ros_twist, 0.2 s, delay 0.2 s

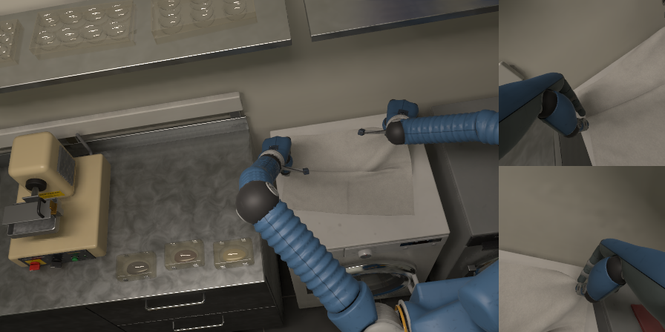R 810 57 143, 10 -3 -99, 91 -40 10, 0, tips 27 61 196, 30 87 198, 11 72 102, -19 69 90. L 751 470 89, 0 -4 -100, -99 10 -1, 0, tips 26 -56 198, 29 -94 201, 11 -70 114, -18 -65 102. Camera -227 442 1847, 50 8 -86, -9 -99 -14

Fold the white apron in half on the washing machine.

right_twist: {linear: {x: -0.065, y: 0.038, z: 0.168}, angular: {x: 0.02, y: -0.16, z: 0.31}}
right_gripper: {position: 0.000}
right_thumb: {thumb_x: 0.000, thumb_y: 0.000, thumb_z: 0.000}
right_index: {index_x: 0.000, index_y: 0.000, index_z: 0.000}
right_middle: {middle_x: 0.000, middle_y: 0.000, middle_z: 0.000}
right_ring: {ring_x: 0.000, ring_y: 0.000, ring_z: 0.000}
left_twist: {linear: {x: -0.074, y: -0.010, z: 0.069}, angular: {x: -0.31, y: 0.02, z: -0.04}}
left_gripper: {position: 0.020}
left_thumb: {thumb_x: 0.000, thumb_y: 0.000, thumb_z: 0.000}
left_index: {index_x: 0.000, index_y: 0.000, index_z: 0.000}
left_middle: {middle_x: 0.000, middle_y: 0.000, middle_z: 0.000}
left_ring: {ring_x: 0.000, ring_y: 0.000, ring_z: 0.000}
